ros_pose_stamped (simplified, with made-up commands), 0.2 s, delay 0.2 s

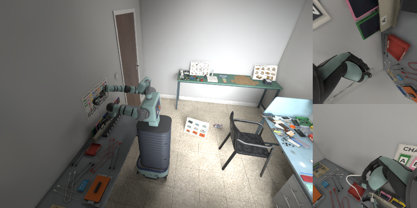R 513 250 1278, -21 69 -70, 98 19 -11, 0, tips 14 34 90, 16 45 91, 5 38 54. L 506 271 990, -27 91 -31, -96 -28 0, 2, tips 13 -33 104, 18 -48 105, 4 -46 105. Base. Camera -353 1381 2147, 18 -81 -55, -98 -21 -1
right_pose: {position: {x: 0.5135, y: 0.2501, z: 1.2783}, orientation: {x: -0.602, y: -0.697, z: -0.208, w: 0.330}}
right_gripper: {position: 0.0000}
right_thumb: {thumb_x: 0.0142, thumb_y: 0.0344, thumb_z: 0.0904}
right_index: {index_x: 0.0161, index_y: 0.0454, index_z: 0.0914}
right_middle: {middle_x: 0.0055, middle_y: 0.0378, middle_z: 0.0539}
left_pose: {position: {x: 0.5065, y: 0.2712, z: 0.9897}, orientation: {x: -0.648, y: 0.486, z: 0.470, w: 0.350}}
left_gripper: {position: 0.0018}
left_thumb: {thumb_x: 0.0130, thumb_y: -0.0326, thumb_z: 0.1044}
left_index: {index_x: 0.0176, index_y: -0.0476, index_z: 0.1050}
left_middle: {middle_x: 0.0036, middle_y: -0.0463, middle_z: 0.1054}
base: {forward: 0.0000, left: 0.0000, turn_left: 0.000}

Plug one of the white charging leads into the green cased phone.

right_pose: {position: {x: 0.5157, y: 0.2520, z: 1.2733}, orientation: {x: -0.602, y: -0.697, z: -0.208, w: 0.330}}
right_thumb: {thumb_x: 0.0149, thumb_y: 0.0386, thumb_z: 0.0888}
right_index: {index_x: 0.0166, index_y: 0.0420, index_z: 0.0896}
right_middle: {middle_x: 0.0055, middle_y: 0.0379, middle_z: 0.0538}
left_pose: {position: {x: 0.5165, y: 0.2689, z: 0.9899}, orientation: {x: -0.642, y: 0.494, z: 0.466, w: 0.356}}
left_gripper: {position: 0.0003}
left_thumb: {thumb_x: 0.0152, thumb_y: -0.0511, thumb_z: 0.0964}
left_index: {index_x: 0.0166, index_y: -0.0367, index_z: 0.0999}
left_middle: {middle_x: 0.0041, middle_y: -0.0393, middle_z: 0.1019}
base: {forward: 0.0000, left: 0.0000, turn_left: 0.001}
